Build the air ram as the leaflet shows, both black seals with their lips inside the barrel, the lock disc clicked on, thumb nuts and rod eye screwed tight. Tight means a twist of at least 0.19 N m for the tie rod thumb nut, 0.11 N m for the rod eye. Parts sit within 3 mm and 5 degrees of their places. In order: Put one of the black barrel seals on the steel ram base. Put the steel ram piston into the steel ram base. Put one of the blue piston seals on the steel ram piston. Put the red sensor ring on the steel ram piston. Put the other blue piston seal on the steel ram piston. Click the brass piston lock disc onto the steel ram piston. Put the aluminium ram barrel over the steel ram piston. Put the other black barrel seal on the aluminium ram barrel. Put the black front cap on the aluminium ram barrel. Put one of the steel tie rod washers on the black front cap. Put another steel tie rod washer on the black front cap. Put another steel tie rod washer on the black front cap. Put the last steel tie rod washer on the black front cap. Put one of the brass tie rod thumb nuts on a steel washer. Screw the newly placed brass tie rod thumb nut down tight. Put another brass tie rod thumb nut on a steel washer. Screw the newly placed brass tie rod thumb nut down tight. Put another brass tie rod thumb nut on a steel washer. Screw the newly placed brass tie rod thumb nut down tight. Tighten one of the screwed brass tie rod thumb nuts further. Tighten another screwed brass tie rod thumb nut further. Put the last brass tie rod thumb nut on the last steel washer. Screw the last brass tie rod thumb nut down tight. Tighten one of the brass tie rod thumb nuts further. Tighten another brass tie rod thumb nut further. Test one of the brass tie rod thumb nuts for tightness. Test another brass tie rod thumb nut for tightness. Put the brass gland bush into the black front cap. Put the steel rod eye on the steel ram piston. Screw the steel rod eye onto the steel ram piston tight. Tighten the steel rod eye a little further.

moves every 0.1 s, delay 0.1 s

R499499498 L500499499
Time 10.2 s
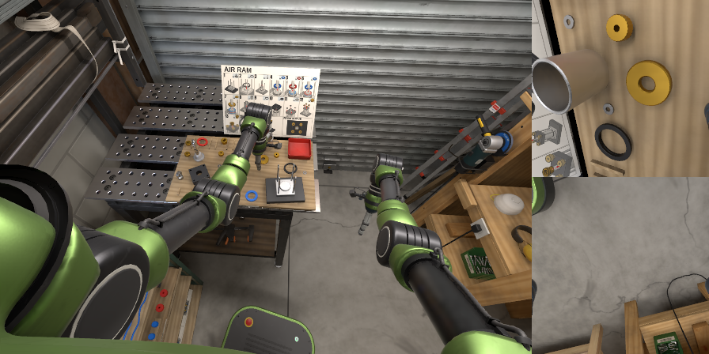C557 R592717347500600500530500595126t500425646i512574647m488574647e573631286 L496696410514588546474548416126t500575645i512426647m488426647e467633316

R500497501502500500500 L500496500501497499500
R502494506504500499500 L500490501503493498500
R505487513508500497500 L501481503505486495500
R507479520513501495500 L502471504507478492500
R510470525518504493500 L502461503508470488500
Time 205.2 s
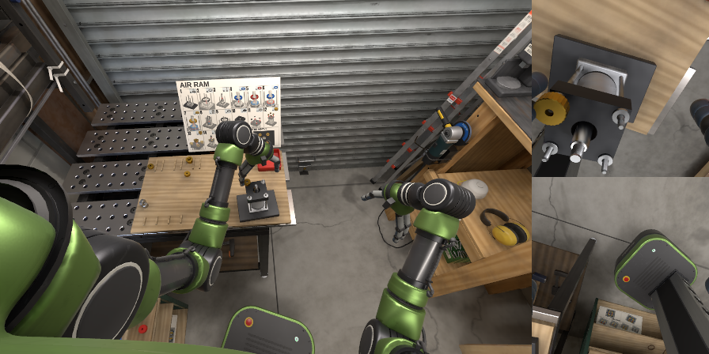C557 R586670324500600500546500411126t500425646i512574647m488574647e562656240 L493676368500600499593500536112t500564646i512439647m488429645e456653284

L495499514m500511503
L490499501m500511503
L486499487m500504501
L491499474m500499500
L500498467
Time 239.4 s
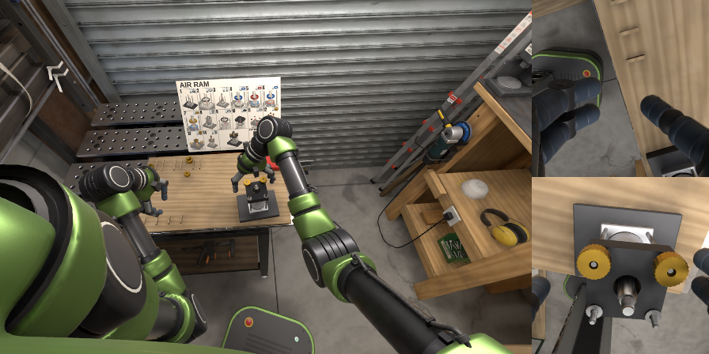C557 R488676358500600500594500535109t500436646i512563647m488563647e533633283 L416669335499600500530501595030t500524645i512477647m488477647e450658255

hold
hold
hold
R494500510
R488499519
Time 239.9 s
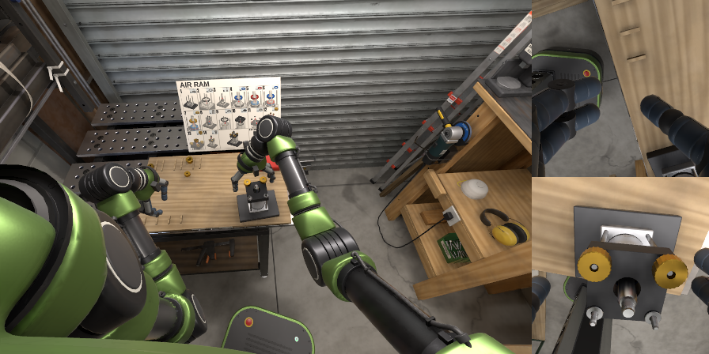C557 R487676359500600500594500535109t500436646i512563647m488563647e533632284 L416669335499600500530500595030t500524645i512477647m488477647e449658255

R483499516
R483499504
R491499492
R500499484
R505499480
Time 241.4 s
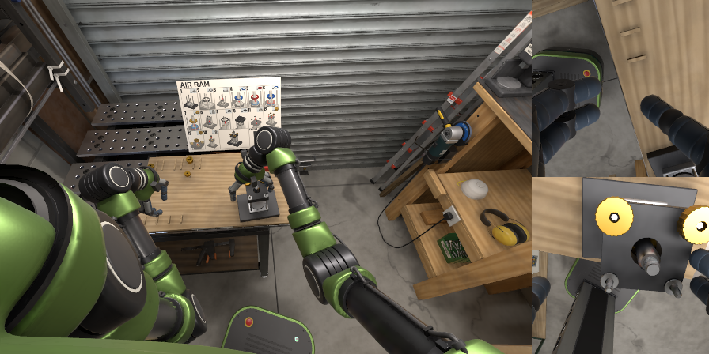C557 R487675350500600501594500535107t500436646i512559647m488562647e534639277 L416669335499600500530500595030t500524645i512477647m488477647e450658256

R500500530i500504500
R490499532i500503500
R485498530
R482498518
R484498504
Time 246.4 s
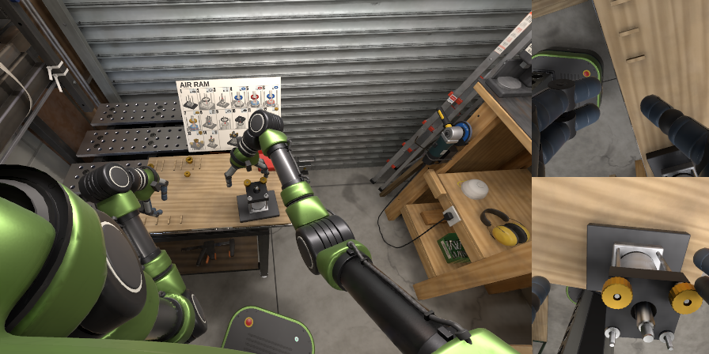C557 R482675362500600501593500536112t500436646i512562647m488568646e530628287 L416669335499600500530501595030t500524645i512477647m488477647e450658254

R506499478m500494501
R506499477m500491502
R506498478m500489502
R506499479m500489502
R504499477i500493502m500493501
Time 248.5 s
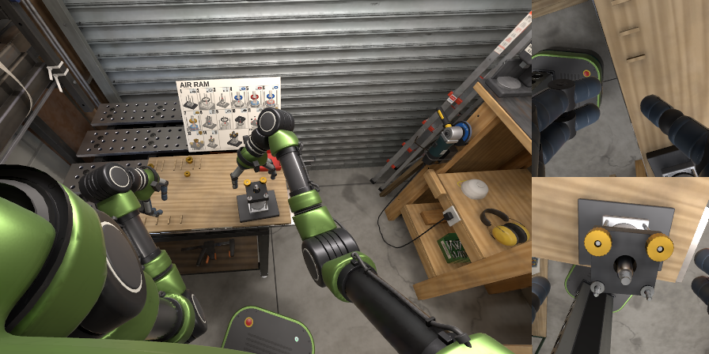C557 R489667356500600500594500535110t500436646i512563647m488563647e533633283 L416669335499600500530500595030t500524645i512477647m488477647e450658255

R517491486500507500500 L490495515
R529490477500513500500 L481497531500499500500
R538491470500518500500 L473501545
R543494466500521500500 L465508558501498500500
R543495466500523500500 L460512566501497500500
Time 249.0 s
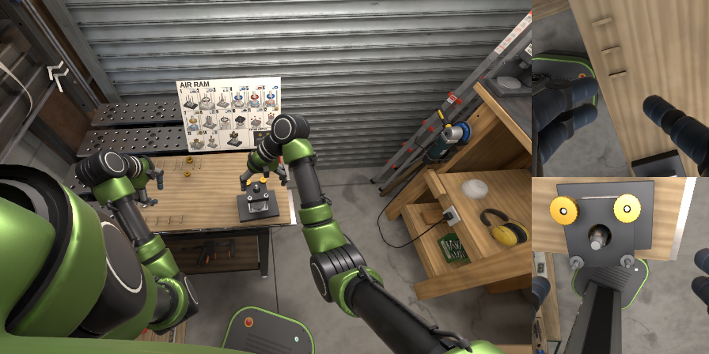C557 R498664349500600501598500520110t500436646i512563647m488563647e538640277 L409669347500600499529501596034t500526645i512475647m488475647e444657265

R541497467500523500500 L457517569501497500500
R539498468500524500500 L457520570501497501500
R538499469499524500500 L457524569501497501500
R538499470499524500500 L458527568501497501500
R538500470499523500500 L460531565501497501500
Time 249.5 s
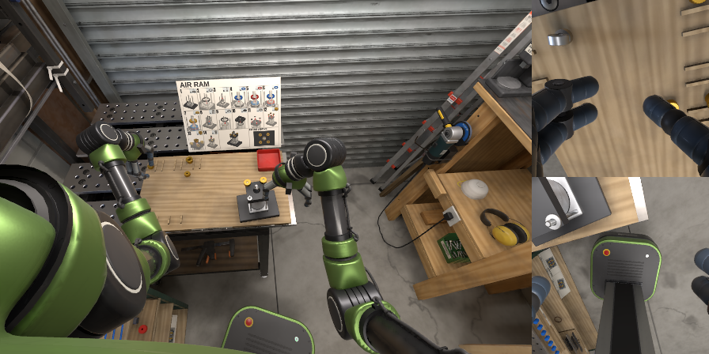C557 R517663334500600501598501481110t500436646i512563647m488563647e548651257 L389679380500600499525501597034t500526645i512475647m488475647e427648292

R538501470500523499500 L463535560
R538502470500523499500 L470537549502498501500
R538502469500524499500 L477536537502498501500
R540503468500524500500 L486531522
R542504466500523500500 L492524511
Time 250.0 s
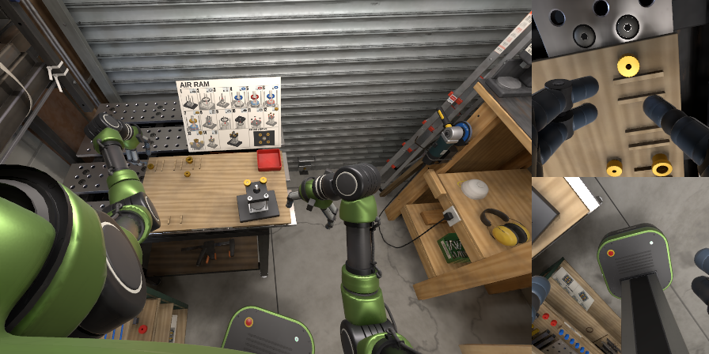C557 R532664322500600501587500451110t500436646i512563647m488563647e553655243 L377693400501600499522501598034t500526645i512475647m488475647e418636307

R542506466500521500500 L497514503
R540508468500519499500 L500506500
R532510475499515499500
R522511482499510499500
hold
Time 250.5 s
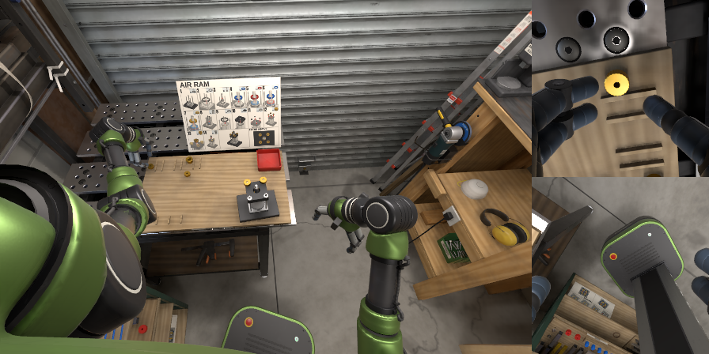C557 R548667310500600500570500428110t500436646i512563647m488563647e554658226 L376698402500600500522500598034t500526645i512475647m488475647e416633311

R505504495
L500499499
hold
hold
hold
hold
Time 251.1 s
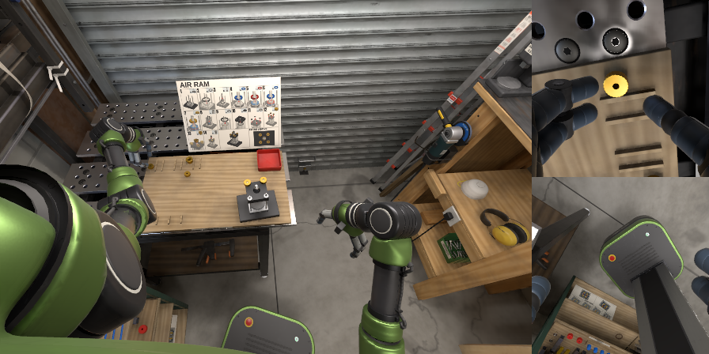C557 R550669309501600500568499427110t500436646i512563647m488563647e554658222 L376698402500600500522500598034t500526645i512475647m488475647e416633311

L502507497500497500500
L503516496500494500500
L503521496500494500500
L502520498
L501516499
L501512499
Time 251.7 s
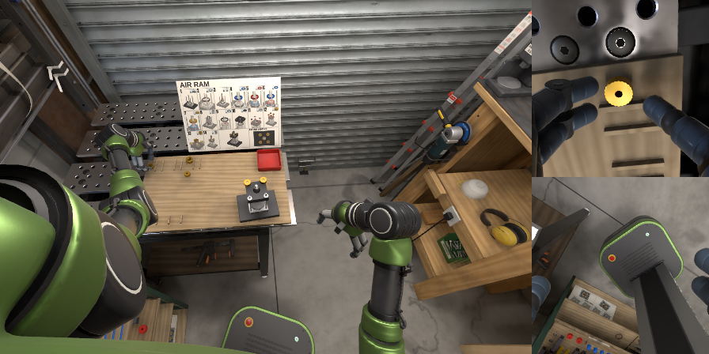C557 R550669309501600500568499427110t500436646i512563647m488563647e554658222 L376704402500600500516500599034t500526645i512475647m488475647e417633311

hold
hold
hold
Lt500497500i500505500m500505500
Lt500496500
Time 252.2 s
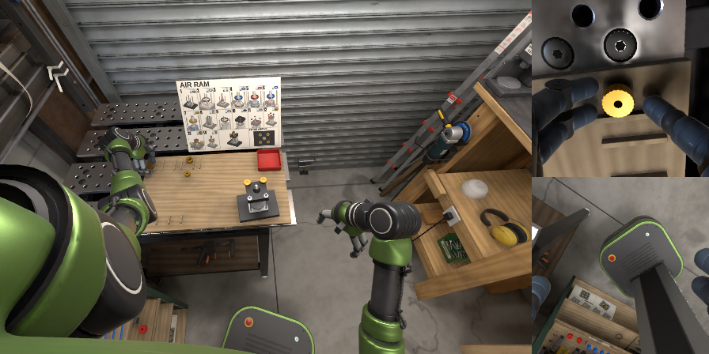C557 R550668309501600500568499427110t500436646i512563647m488563647e554658222 L376708402500600500516500599034t500526645i512475647m488475647e417633311

Lt500496500i500505500m500505500
Lt500496500i500505500m500505500
Lt500496500i500505500m500505500
Lt500496500i500505500m500505500
Lt500496501i500506500m500505500
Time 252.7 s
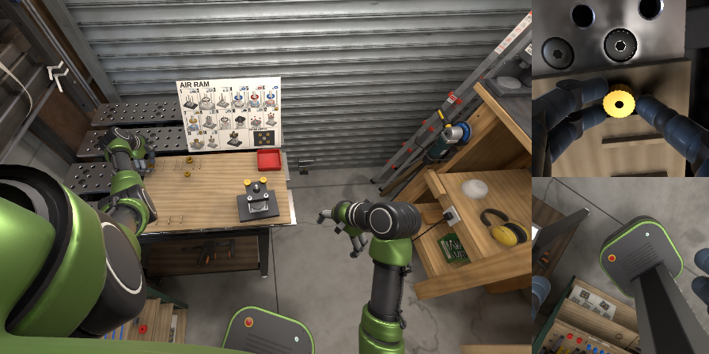C557 R550669309501600500568499427110t500436646i512563647m488563647e554658222 L376708402500600500516500599020t500520645i512483647m488483647e417633311

Lt500501500i500500499m500503499
Lt500497499i500503499
Lt500493497i500506498m500504498
Lt500492497i500507498m500504498
Lt500494498i500505498
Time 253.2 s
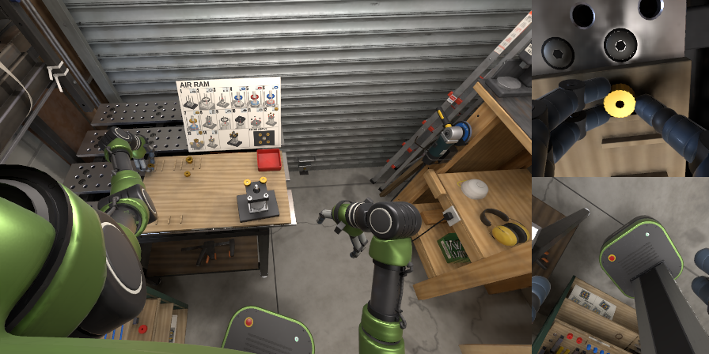C557 R550669309501600500568499427110t500436646i512563647m488563647e554658222 L376708402500600500516500599017t500519645i512484647m488486646e417633311

hold
L501494498i500506498
L502487498
L508475495500502500500
L518465491500503500500t500494498
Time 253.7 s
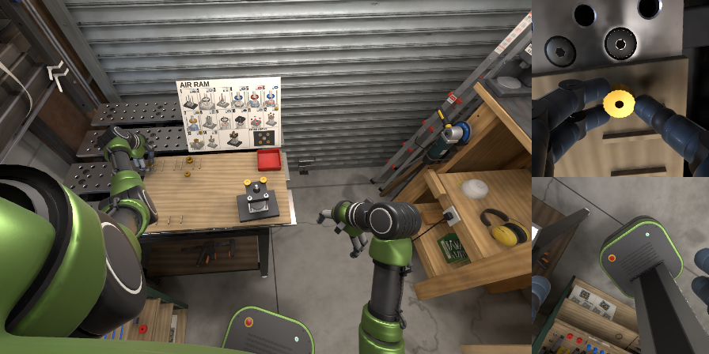C557 R550668309501600500568499427110t500436646i512563647m488563647e554658222 L377705402500600500516500599017t500519645i512484647m488486646e417633311

L535459484500506500500m500504499
L550457478500508500500t500493498i500507498
L561460472500510500500i500508497m500505498
L567464470500511500500
L569468468499512499500t500493497
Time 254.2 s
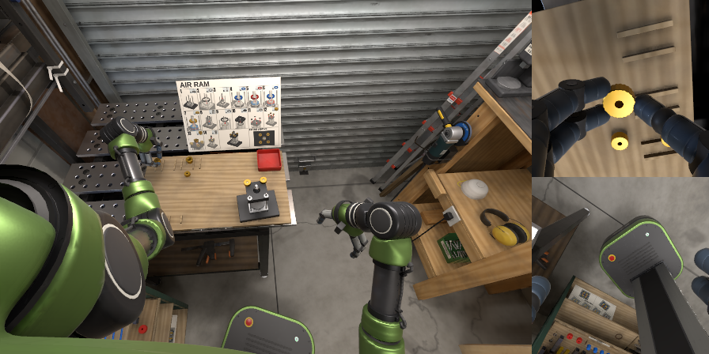C557 R550669309501600500568499427110t500436646i512563647m488563647e554658222 L394689394499600501526499597016t500518645i512484647m488486646e426643301

L570471469499512499500m500505499
L571474468499513499500
L573476468499513499500
L573477467499514499500
L574478467499514499500
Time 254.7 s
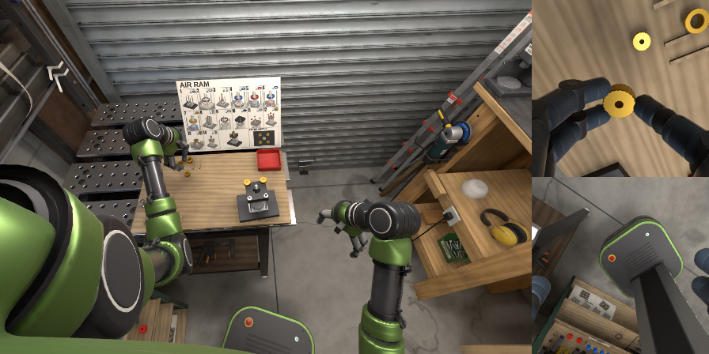C557 R549669309501600500568499427110t500436646i512563647m488563647e554658222 L424677381499600501543500590016t500518644i512484647m488486646e439652288

L574480467500514499500
L574482468500514499500
L574484467499514499500
L574485467499514499500
L575487467499513499500
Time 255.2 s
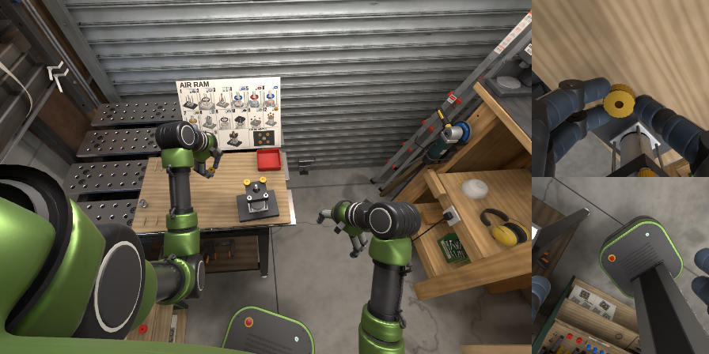C557 R549669309501600500568499427110t500436646i512563647m488563647e554658223 L455669367499600501561500579016t500518644i512484647m488486646e447655278

L575489467500513499500
L574493467500512499500
L572496468500511499500
L565501471499509499500
L555507476499507499500
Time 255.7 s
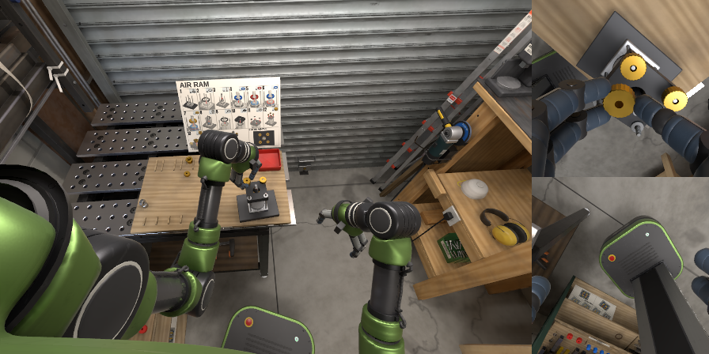C557 R549669309501600500568499427110t500436646i512563647m488563647e554658223 L486666354500600501574500567016t500518644i512484647m488486646e452656272

L538512483500505499500
L523514489500503499500
L511510494
hold
hold
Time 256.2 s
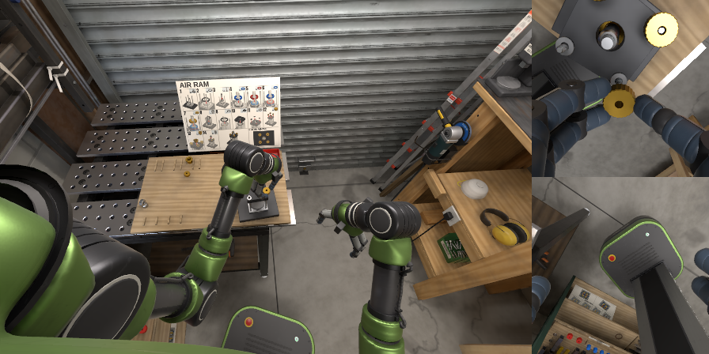C557 R549669309501600500568499427110t500436646i512563647m488563647e554658223 L499670348500600500578500563016t500518644i512484647m488486646e454657268

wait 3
L499499499
hold
L498499499
hold
hold
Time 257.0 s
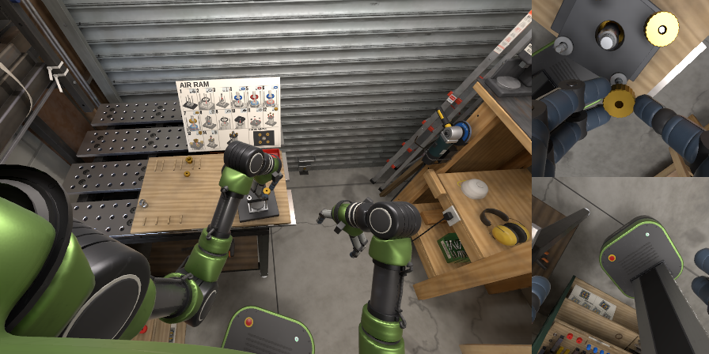C557 R549669309501600500568500427110t500436646i512563647m488563647e554658223 L499671348500600500578500563016t500518644i512484647m488486646e454657268

L500500499
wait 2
L500500499
L499502500499500501500
L498503501498501501500
L498504501497501501500
L499504501
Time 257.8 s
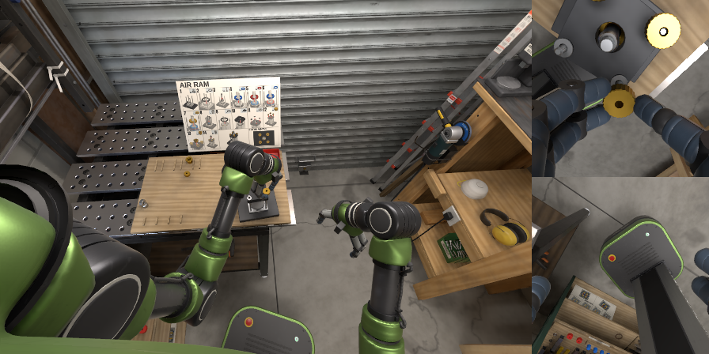C557 R549669309501600500568500427110t500436646i512563647m488563647e554658223 L499671348500600499578501563016t500518644i512484647m488486646e454657269

L499505500
L499505499
L500506499
L500505499
L500505499
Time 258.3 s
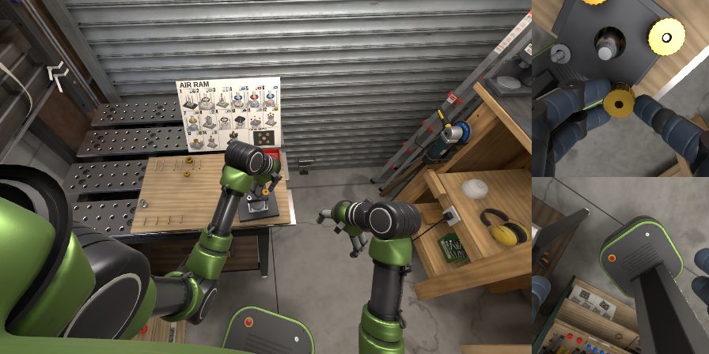C557 R549669309501600500568500427110t500436646i512563647m488563647e554658223 L499674349499600497578502562016t500518644i512484647m488486646e454657269

L500504499
L500502499
L500499499
hold
hold
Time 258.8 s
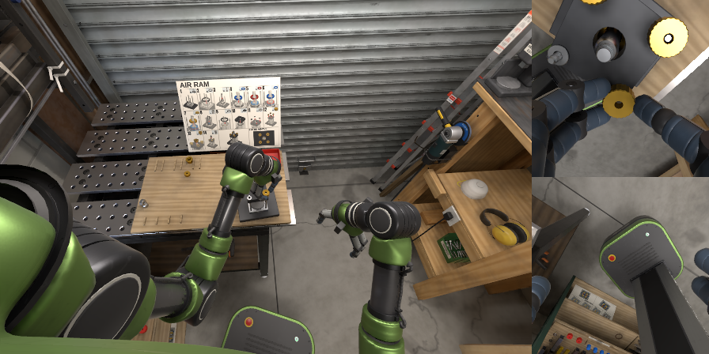C557 R549669309501600500568500427110t500436646i512563647m488563647e554658223 L499675349499600497578502562016t500518644i512484646m488486646e454657269

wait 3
Lt500496499i500505498m500503498
Lt500499500i500501500m500501500
Lt500501500i500499500m500499500
Lt500503500i500498500m500497500
Lt500504500i500497500m500496500
Li500497500m500496500
Lt500501500i500497500
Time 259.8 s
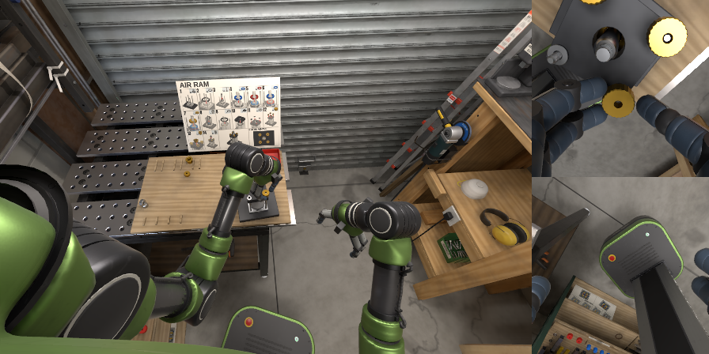C557 R549669309501600500568499427110t500436646i512563647m488563647e554658223 L499675349499600497578502562025t500522645i512480647m488481647e454657268

Li500497500m500495500
R497498501 L500498499t500501501m500496500
R490493505500498500500 L500494499
R479489514500495500500 L498490499
R464488525500491500500 L493485501500499500500t500501500
R450490535500488500500 L483483504500498500500
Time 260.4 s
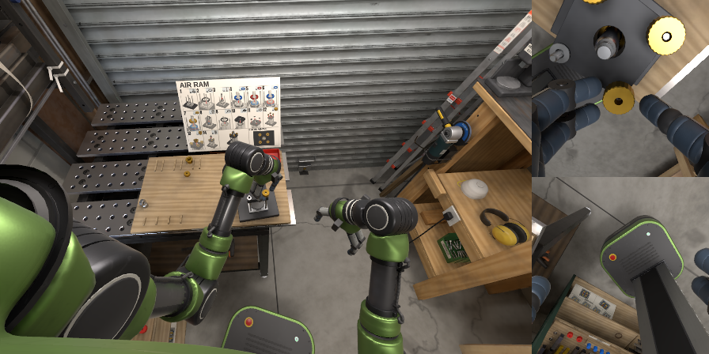C557 R546667311501600500570500428110t500436646i512563647m488563647e554658226 L499673349499600497578502562029t500523646i512478647m488477647e454657269

R439492543500484500500 L468482508500495500500
R432494548500481500500 L451484512500493500500
R429496549501479501500 L436485515501490500500
R428498549501478501500 L426488518501489500500
R430500548501479501500 L422490519501487501500
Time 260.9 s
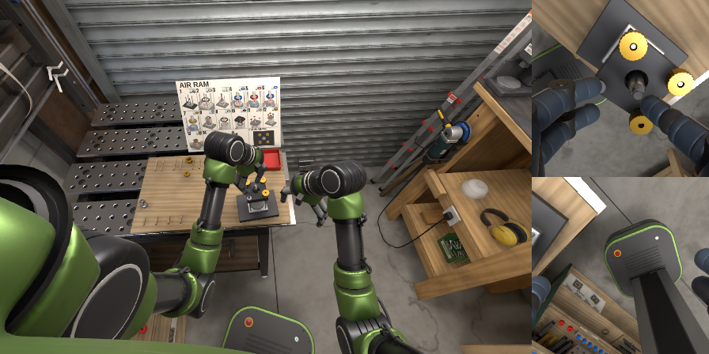C557 R522664329502600499584498447110t500436646i512563647m488563647e549654248 L484667353500600497573502568030t500524645i512477647m488477647e452656271

R435503545501481501500 L420492519501486501500
R444505539501485501500 L420494519501486501500
R456507531501489501500 L421497519501486501500
R470508521501493501500 L423500519501487501500
R482508513501496501500 L429503517501488501500
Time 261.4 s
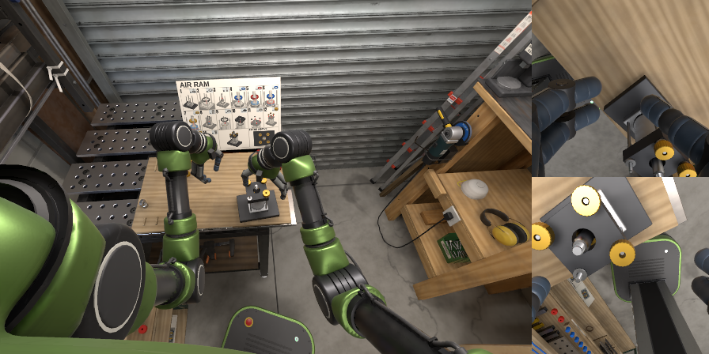C557 R496666348502600500595498470110t500436646i512563647m488563647e538645268 L450664361501600499558501581030t500524645i512477647m488477647e447656276

R492506505 L439507514501491501500
L453510511501493501500
L469512507
L483511504501497501500
L493507501
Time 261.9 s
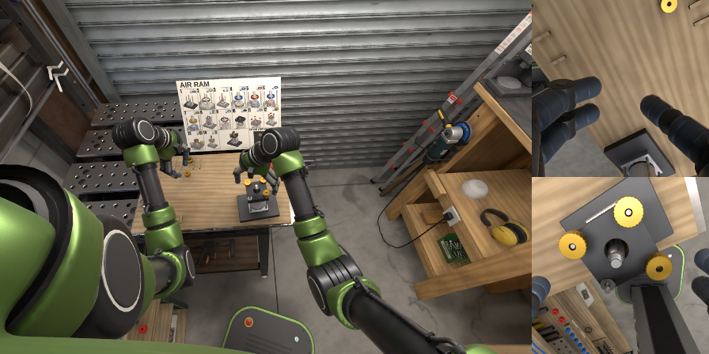C557 R491668352501600500596499474110t500436646i512563647m488563647e536643271 L425667368501600500547500588030t500524645i512477647m488477647e441654281

hold
hold
hold
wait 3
L502499498
hold
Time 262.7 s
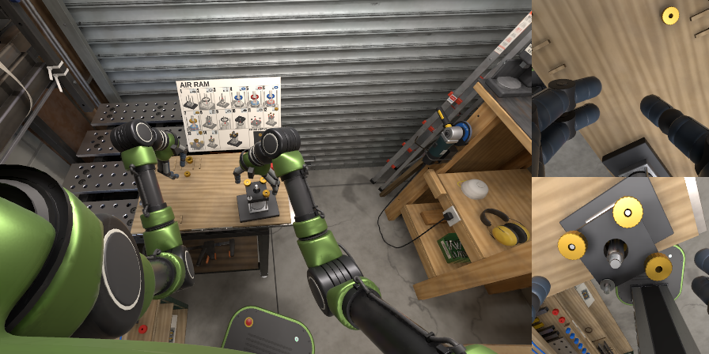C557 R491668352501600501596499473110t500436646i512563647m488563647e536643271 L423669369500600500546500589030t500524645i512477647m488477647e440654281

hold
hold
R500508500500499501500
R500516500
R500521500499500501500
R501518501
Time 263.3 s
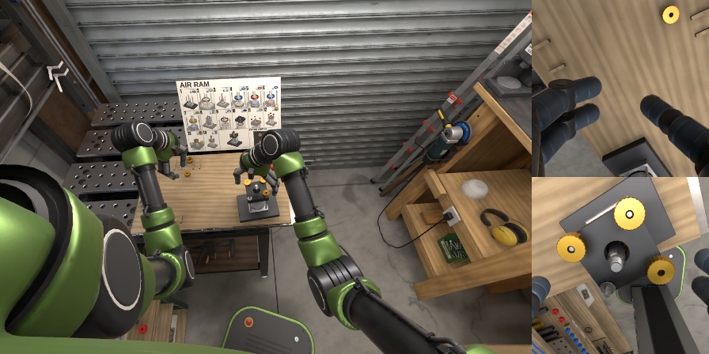C557 R491670352500600500597500474110t500436646i512563647m488563647e537643271 L424669369500600500546500589030t500524645i512477647m488477647e440654281

R501511508
R500505515
R494500516
R489499510
R488499498
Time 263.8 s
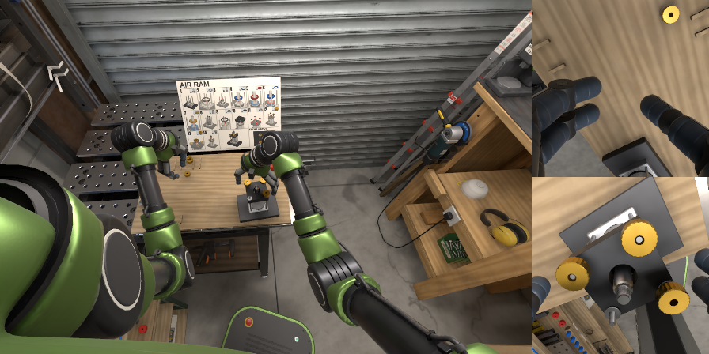C557 R490676356500600499596500474110t500436646i512563647m488563647e536641273 L424669369500600500546500589030t500524645i512477647m488477647e440654281

R492499488
R494499482m500498500
R494499479m500494501
R493499478
R494499478m500490502
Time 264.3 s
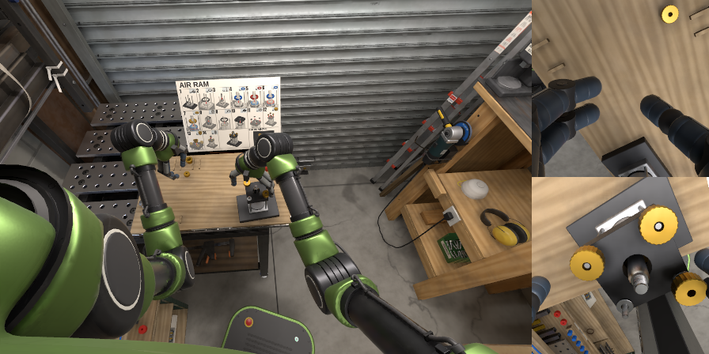C557 R486676353500600500597500474113t500436646i512563647m488570645e534642271 L423669368500600500546500589030t500524645i512477647m488477647e440654280

R492499479m500490502
R490498479i500494502m500496501
R492499481i500491502m500501500
R496499484i500488503m500503500
R508499492i500490502
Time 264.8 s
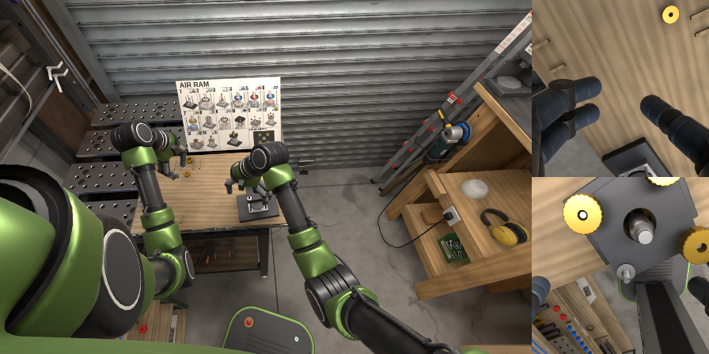C557 R483675345500600500597500474111t500436646i512568645m488560647e535645265 L423669369500600500546500589030t500524645i512477647m488477647e440654280

R518500500i500498501
R522499514i500502500
R519499525
R512499532i500502499
R506499533
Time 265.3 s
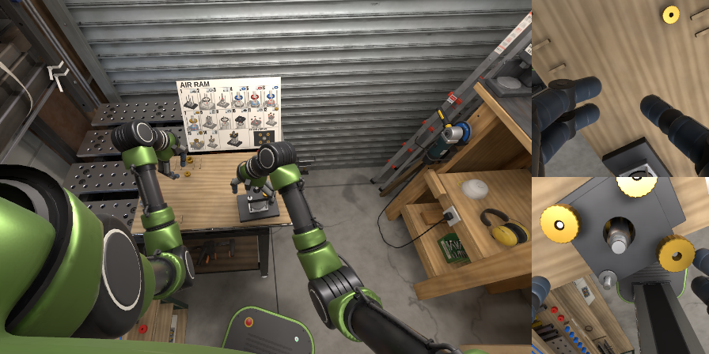C557 R489675348500600500596500474109t500436646i512562647m488563647e537645267 L424669369500600500546500589030t500524645i512477647m488477647e440654281

R497499525
R491499513
R490499498
R493499488 L501498498
R494498482m500498500
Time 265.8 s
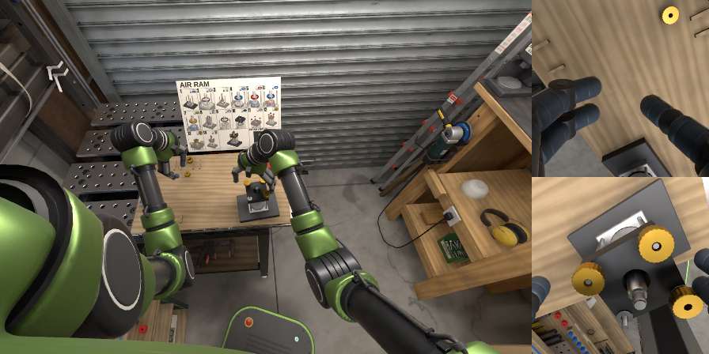C557 R488676357500600499597500474110t500436646i512563646m488565647e535641274 L424669368500600500546500589030t500524645i512477647m488477647e441654280

R493499479
R493498478m500493501
R493499478m500491502
R492499479m500490502
R490499479i500494502m500496501
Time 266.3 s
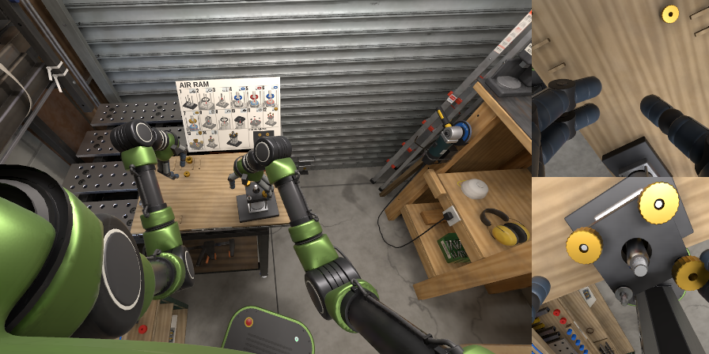C557 R485675349500600500597500474113t500436646i512570645m488563646e535644268 L423669369500600500546500589030t500524645i512477647m488477647e440654280

R492499481i500490503m500501500
R496499483i500488503
R508499491i500490503
R518500500i500497501
R522499514i500502500m500501500
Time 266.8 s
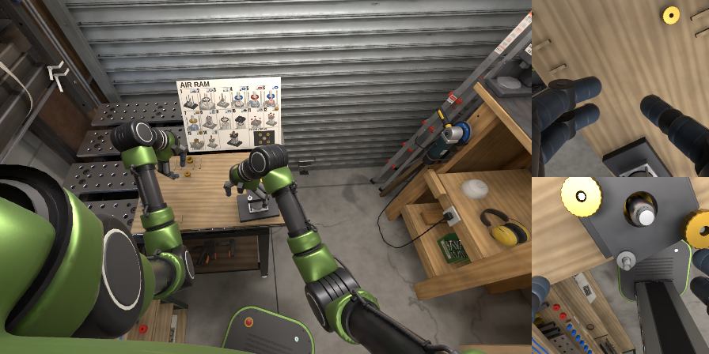C557 R485675343500600500597500474108t500436646i512560648m488562647e537647264 L424669369500600500546500589030t500524645i512477647m488477647e441654281

R519499525i500503499
R512499532i500503499
R506499533
R497499525
R490499514
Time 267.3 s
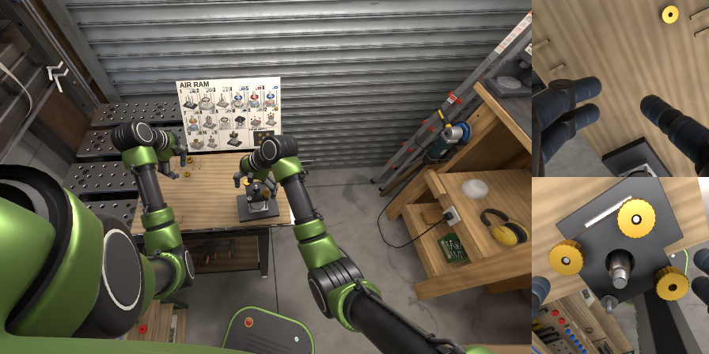C557 R490676353500600499596500474109t500436646i512563647m488563647e536643271 L423669369500600500546500589030t500524645i512477647m488477647e440654281

R489499499
R493499488
R494498482
R493499478m500495501
R493498478m500492502
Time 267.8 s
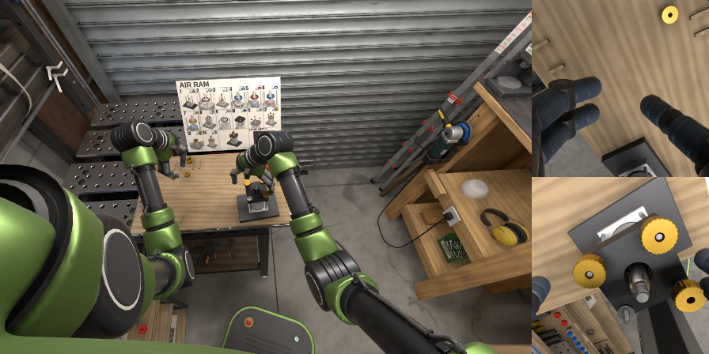C557 R487676354500600500597500474113t500436646i512563647m488570645e534642271 L423669368500600500546500589030t500524645i512477647m488477647e440654280

R494499478m500490502
R492499479m500490502
R490499479i500494501m500495501
R492499480i500490502m500501500
R496499483i500488503m500503500
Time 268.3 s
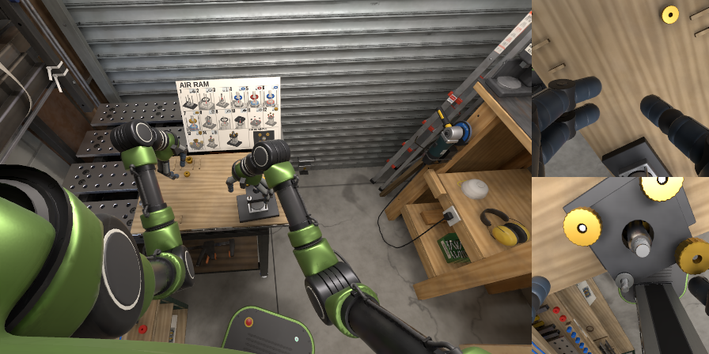C557 R484676347500600500597500474112t500436646i512571644m488560647e535645266 L423669369500600500546500589030t500524645i512477647m488477647e440654280

R508499492i500490503
R518500501500500500500i500498501
R522499514i500502500
R518499522i500503499
R511499519
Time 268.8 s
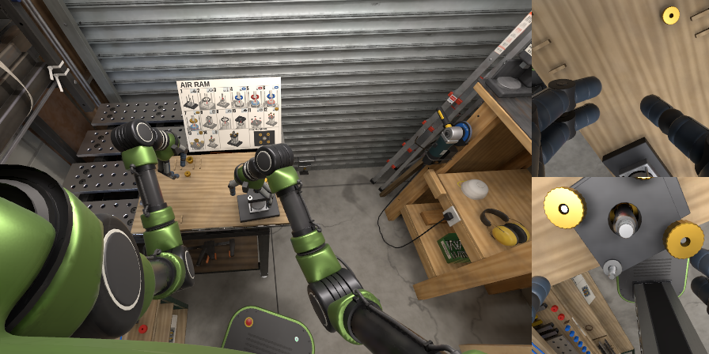C557 R487676345500600500597500474108t500436646i512561647m488563647e537646265 L424669369500600500546500589030t500524645i512477647m488477647e441654281

hold
hold
hold
hold
hold
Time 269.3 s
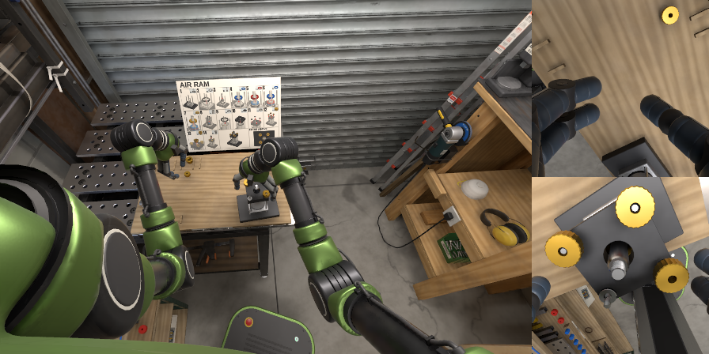C557 R490675350500600500597500474109t500436646i512563647m488563647e537644268 L424669369500600500546500589030t500524645i512477647m488477647e441654280

R503499512
R503499523
R497499523
R490499513
R489499499
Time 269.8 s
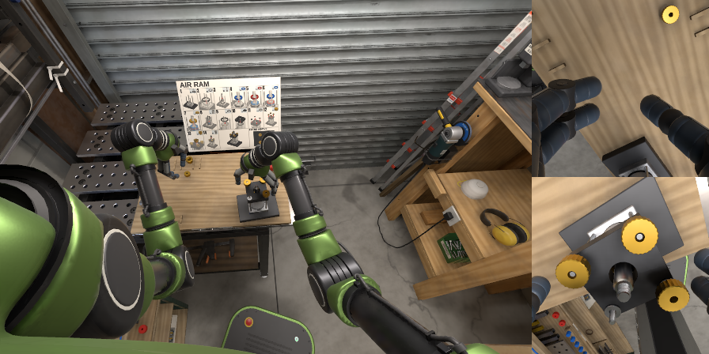C557 R490676357500600499597500474109t500436646i512563647m488563647e535641274 L423669369500600500546500589030t500524645i512477647m488477647e440654281

R492499488
R494498482
R493499478
R493498478m500492501
R493499478m500490502
